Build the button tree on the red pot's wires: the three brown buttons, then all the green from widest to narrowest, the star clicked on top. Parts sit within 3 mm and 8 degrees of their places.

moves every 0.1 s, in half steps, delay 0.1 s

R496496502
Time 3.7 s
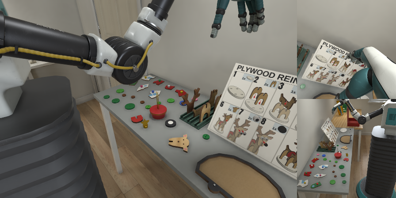C530 R552522376500600500592500540096t515488623i521606624m504606625r487607622l472604602e478529352

hold
Ri501500500r500489501l500498501
Ri502500500m501500500r500458494l502476507
Ri502500500m502500500r502437467l506446496
Rr503449447l507439468
Rr502477457l505461455
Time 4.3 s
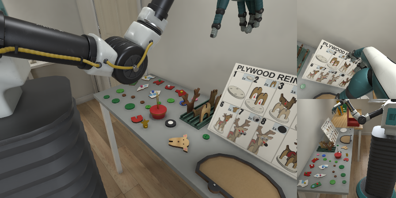C530 R552522376500600500592500540096t515488623i523605624m505606625r488563614l474577609e478529352

Rl501489465
Rr500500496l500500486
Rr500500498l500502495
R500502497500502500500r500500498l500501497
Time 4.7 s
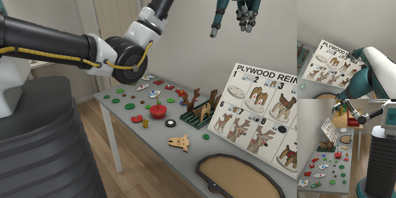C530 R552522376500600500592500540096t515488623i523606624m506606625r490540571l478538563e478529352

R508518485501510501500r500500498
R522548461502524504500r500500498
R534582431503538505500r500500498l501500499
R543610401503550505500
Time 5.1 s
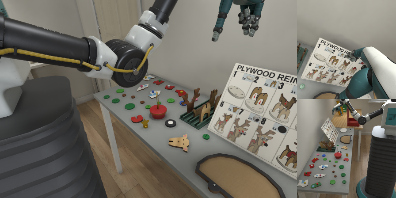C530 R554526373499600501594501534096t515488623i523606624m506606625r490540568l478539561e478532350

R543628377502560504500
R537634359501564501500r500501499
R527630353500564497500
R516616356498558493500
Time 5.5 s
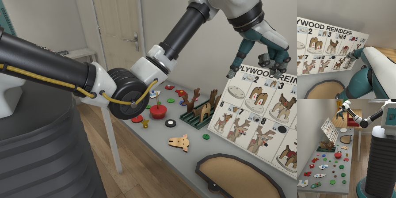C530 R563549351496600504600504498096t515488623i523606624m506606625r490540567l479539560e478546335

R507596372495550490500
R501570397494538492500
R499544429495526493500
R498520463
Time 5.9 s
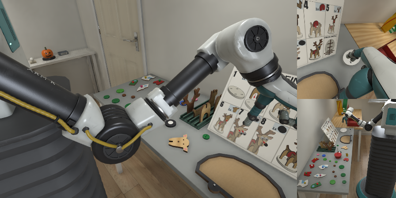C530 R566569326502600503593499464096t515488623i523606624m506606625r490540566l479539560e472558318

hold
R497498500
hold
hold
R497496500
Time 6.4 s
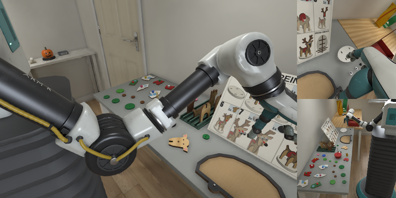C530 R566573321503600502591497459096t515488623i523606624m506606625r490540566l479539560e471560314

hold
R497494500
R496492502
hold
R496494502
hold
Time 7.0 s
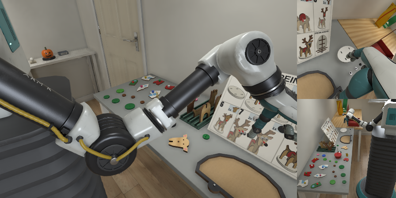C530 R566572321504600502591497459096t515488623i523606624m506606625r490540566l479539560e471559314

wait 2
B499503503
B498510510
B495519518
B493527527
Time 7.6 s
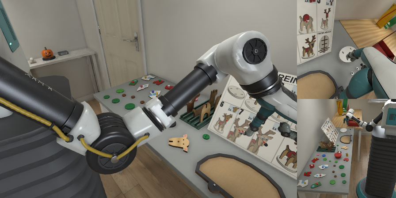C530 R565572325503600502592498461096t515488623i523606624m506606625r490540566l479539560e470559316

B490535535
B489542542
B487549548
B485553552
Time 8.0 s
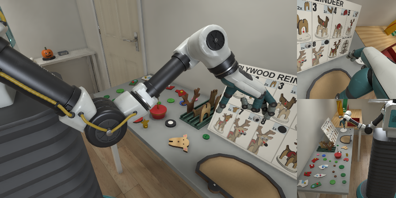C530 R555572354503600502596498471096t515488623i523606624m506606625r490540566l479539560e463560334

B483556556
B482559560
B482561561
B482561561
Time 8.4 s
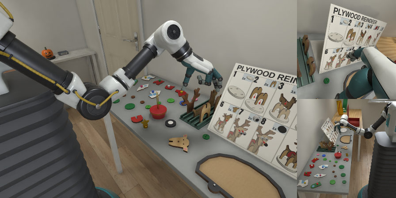C530 R535572396503600503599498486096t515488623i523606624m506606625r490540566l479539560e448560360

B483559559
B483558558
B484554553
B486548548
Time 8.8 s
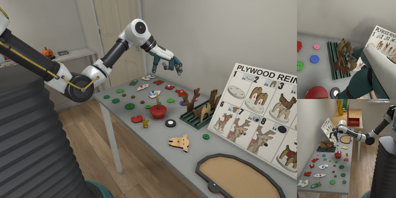C530 R507572436502600503600497503096t515488623i523606624m506606625r490540566l479539560e428560386

B488542542
B490536536
B493528528
B495519520
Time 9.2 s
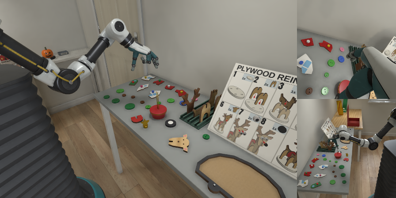C530 R484572460502600503599497514096t515488623i523606624m506606625r490540566l479539560e410560402

B497510511
hold
hold
hold
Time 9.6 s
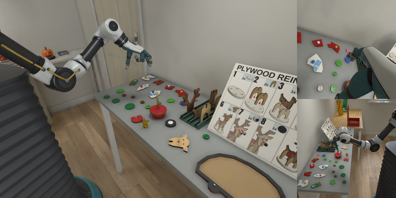C530 R479572466502600503598497517096t515488623i523606624m506606625r490540566l479539560e404559407

hold
hold
hold
hold
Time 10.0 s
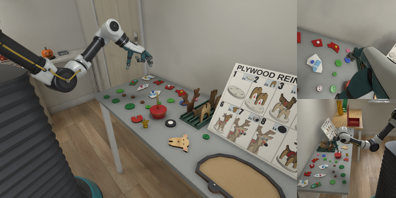C530 R479572465502600503598497517096t515488623i523606624m506606625r490540566l479539560e404559407

hold
hold
R497500500
R497512500e501516499
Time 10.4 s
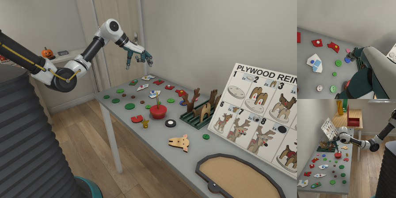C530 R479572465502600503599497517096t515488623i523606624m506606625r490540566l479539560e404559407

R494530500e501534499
R496550499e501550499
R497554500e501554499
R499550499e504552498
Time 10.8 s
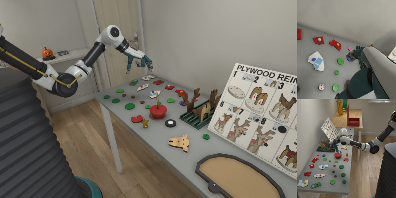C530 R479580465502600503599498517096t515488623i523606624m506606625r490540566l479539560e404565407

R499542499e503550500
R497538500e504548501
R497536500e506546503
R497540500e504548501
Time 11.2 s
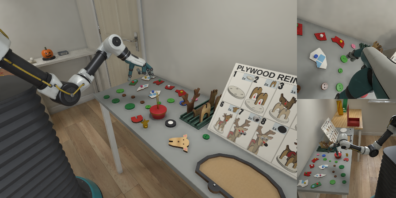C530 R479589465502600503599497517096t515488623i523606624m506606625r490540566l479539560e404575407

R497534500e506548503
R497522500e509542505
R499506499
hold
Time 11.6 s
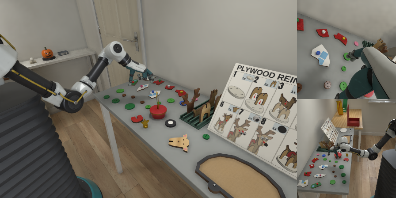C530 R479596466502600503598497517096t515488623i523606624m506606625r490540566l479539560e405584407

hold
R496498499
hold
Rt500502501i500497501m500498500
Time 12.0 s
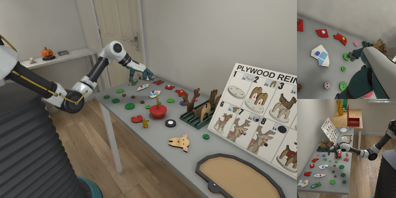C530 R479595465502600503598497517096t515488623i523606624m506606625r490540566l479539560e405585408

R497508500500502500500t500512501i500485501m500488500
R496522499499508501500t500511501
R496544496497514503500t500513501i501489500m500488500
R496564496497520503500t500512500i501490500m500488500
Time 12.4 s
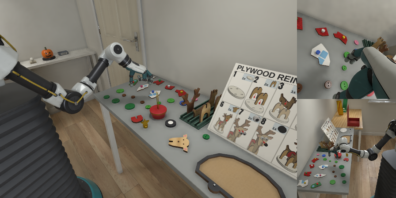C530 R479598465501600503599498514080t515499624i523591626m506595625r490540566l479539560e405585408

R494580495497522503500t500512500i500488500m500488500
R494582495496524502500t500511500i500489500m500488500
R494570495497518500500t500511500i500490500m500488500
R496550496499510499500t500510500i500495500m501495500
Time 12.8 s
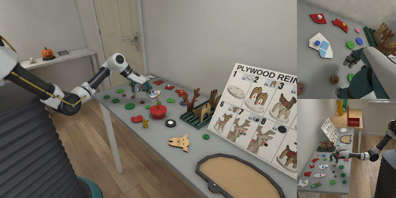C530 R478613464500600500600500499052t515512625i524578626m506581625r490540566l479539560e401587407

R497528497t500502500i500496500m501495500
R499508499500502500500t500503500m500497500
R497498500t500502499i500496499
Rt500501500i500499500
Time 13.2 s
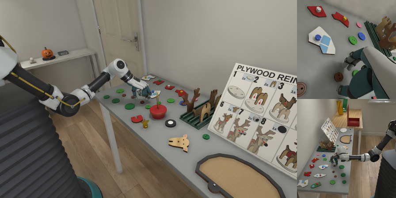C530 R478619464500600500600500496040t515519625i524573626m506574625r490540566l479539560e400587407

Rt500501500
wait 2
R497504500500500497500
R497512500
R496520499500500497500
R499520499
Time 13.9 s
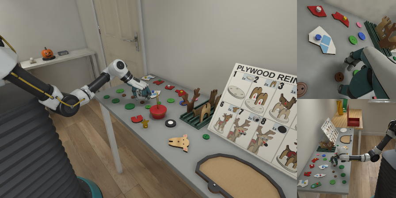C530 R478620464501600500600499496037t515520624i524573626m506573625r490540566l479539560e400588407

R497518500
R499514499
R497508500
hold
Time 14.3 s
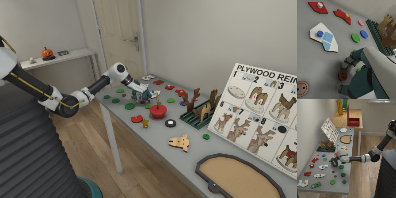C530 R478624464501600500600499496038t515520624i524573626m506573625r490540566l479539560e399588406

hold
Rt500503500i500497500m500498500
Rt500510500i500494500m500495500
R497504497i500494500m500495500
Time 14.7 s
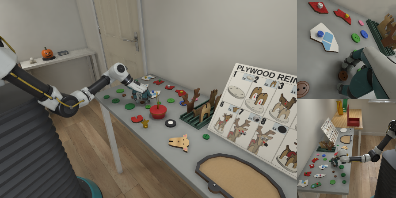C530 R478624464501600500600499496036t515521624i524571626m506572625r490540566l479539560e399588406

Rt501506500i500494500m500495500
Rt501507500i500495500m500495500
Rt501504499i500498500m500499500
Rt500506499i500499500m500499500r500500498l500500499
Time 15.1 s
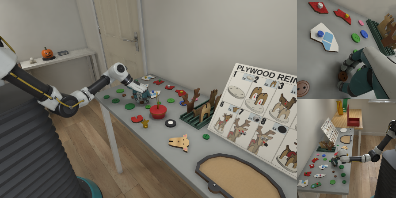C530 R478624464501600500600499496025t515525625i524564626m506565625r490540566l479539560e399588406

Rt500507499i500498500m500499500l500500498
Ri500498499r500500498
Rr500500498
Rl500500499
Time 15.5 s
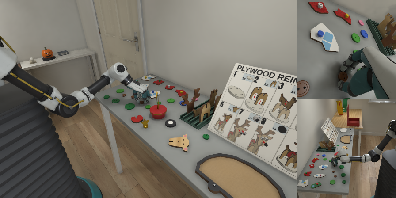C530 R478624464501600500600499496022t515526625i524563625m506564625r490540564l479540558e399588406

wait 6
R499500499
R499494499
R499484499
R499472499t501504499m500499499
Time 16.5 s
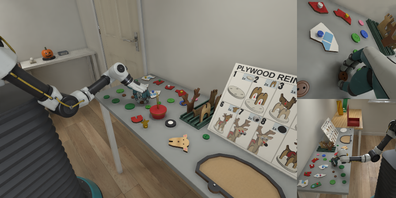C530 R478624464501600500600499496021t515528625i524563625m506565626r490540563l478540557e399588406

R496462499
R496458499
R497466500
hold
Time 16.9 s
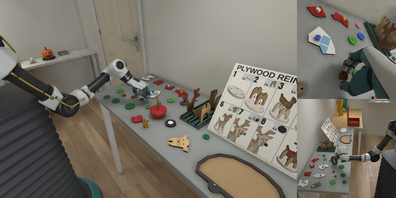C530 R478618464501600500600499496021t515528625i524563625m506565625r490540563l478540557e399588407

hold
hold
R509486490500496503500
R521474476502490504500
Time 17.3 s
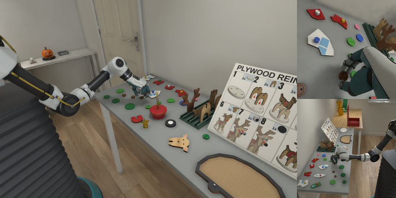C530 R478616464501600500600499496021t515528625i524563625m506565625r490540563l478540557e400587407

R539454460503480508500
R544442451505470512500
R542430449505464512500
R531428456502460510500
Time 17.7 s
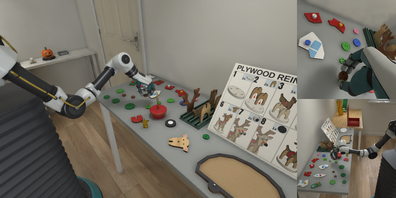C530 R486608456495600502599505511021t515528625i524563625m506565625r490540563l478540557e409587400

R522432463500458506500
R516438466499458504500
R514452469500458503500
R514460469499458501500
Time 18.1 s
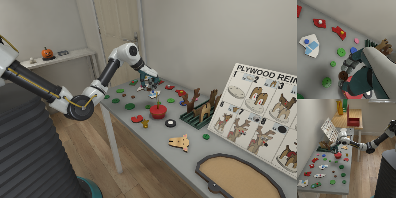C530 R490596449490600500592509538021t515528625i524563625m506565625r490540563l478540557e422582389

R514468469497458500500
R514470469497458500500
R514474469497458500500
R515476468500458500500
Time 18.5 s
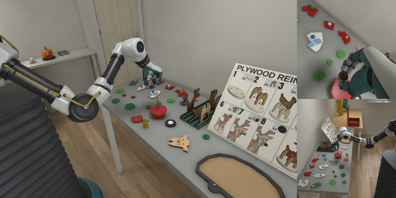C530 R493591443490599495578510562021t515528625i524563625m506565625r490540563l478540557e431577377

R518476465500460500500
R519476463503460500500
R516474464504460498500
R511474467504462498500
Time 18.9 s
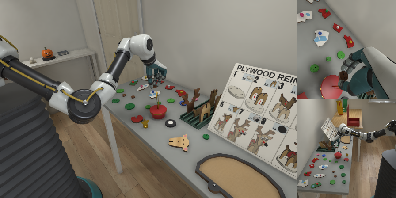C530 R497587437492599493558510581021t515528625i524563625m506565625r490540563l478540557e439568365

R507478474504468498500
R505484483503476500500
R501492490503482500500
R501496493503486500500
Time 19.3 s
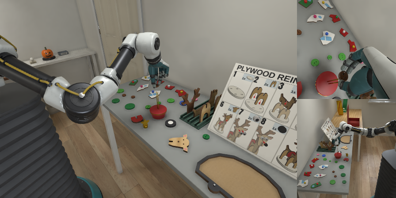C530 R499584432495600494540508591021t515528625i524563625m506565625r490540563l478540557e444559355

R501500493503486500500
R500502494503488500500
R498508493504484498500
R497514495504482498500
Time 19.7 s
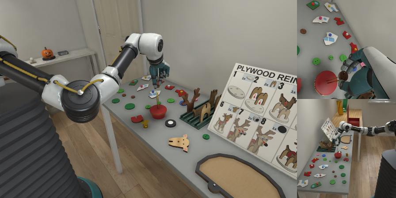C530 R500584431495600495532506595021t515528625i524563625m506565625r490540563l478540557e445556352

R498520496505482497500
R499518499503484497500
R499512499
hold
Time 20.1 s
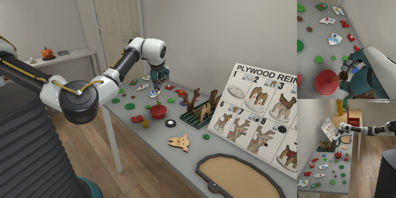C530 R500588430497600497520503598021t515528625i524563625m506565625r490540563l478540557e444555351

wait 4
R496496502
hold
hold
hold
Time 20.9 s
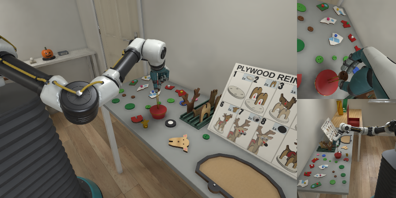C530 R500589430497600497520503598021t515528625i524563625m506565625r490540563l478540557e444556351

R496498499501498499500
R496500496
R496502496500498500500
R497502497
R497504500
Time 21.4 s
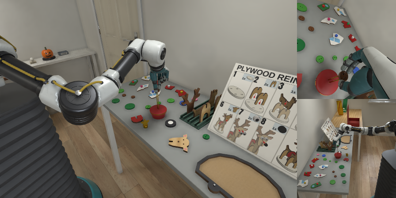C530 R500589430498600497519503598021t515528625i524563625m506565625r490540563l478540557e444556350

R499504501
R497502500
R497498500
hold
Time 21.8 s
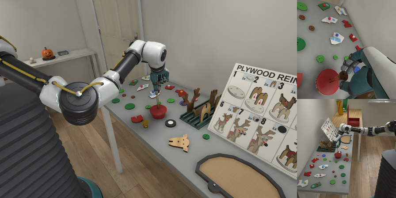C530 R500591430497600497519503598021t515528625i524563625m506565625r490540563l478540557e444556351

hold
R497512500
R497530500
R497554500
R497568500
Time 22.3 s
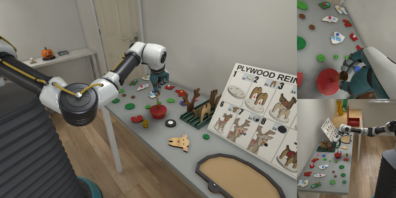C530 R500594430498600497519503598021t515528625i524563625m506565625r490540563l478540557e443558351

R497578500
R497574500
R497558500
R497538500t500503499
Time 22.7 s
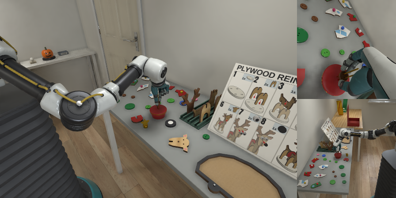C530 R500608430497600497519503598021t515528625i524563625m506565625r490540563l478540557e439565354

R497518500t500501500i500499500m500499500
Rt500499500i500501500m500501500
Rt500497500i500504500m500504500
Rt500495500i500506500m500506500
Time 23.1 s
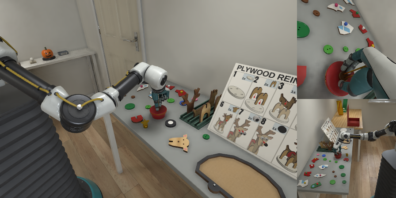C530 R500614430497600497519503598022t515527625i524564625m506565625r490540563l478540557e438568355

Rt500493500i500508500m500507500r500500501l500500501
Rr500500502
Rt500497500l500500502
Rr500500502
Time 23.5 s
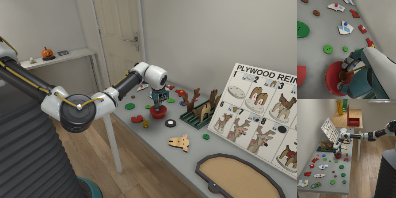C530 R500614430498600497519503598036t515521625i524572625m506572625r490540564l478540558e438568355

hold
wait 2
R499480499l501499500
R499460499
R497428500
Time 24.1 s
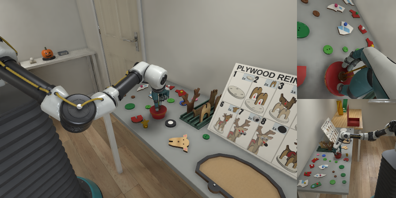C530 R500612430498600497519503598038t515520625i524573625m506573625r490540566l479539559e438567355

R497406500
R497394500
R496400502
R491426508
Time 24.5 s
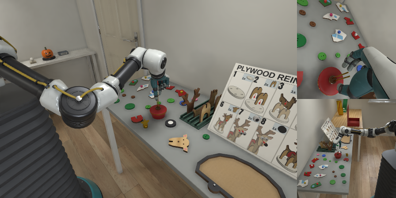C530 R500595430498600497519503598038t515520625i524573625m506573625r490540566l479539559e442560352

R484456518501498501500
R470490540
R458514562501498499500
R447528581503500497500
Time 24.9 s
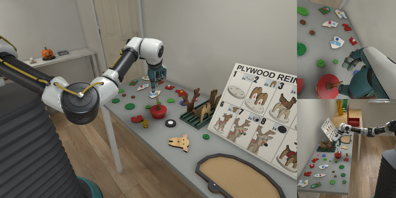C530 R496588435497600498518502598038t515520625i524573625m506573625r490540566l479539559e444558353

R440532591
R439532596504502498500
R438538597504502498500
R442546593504502498500
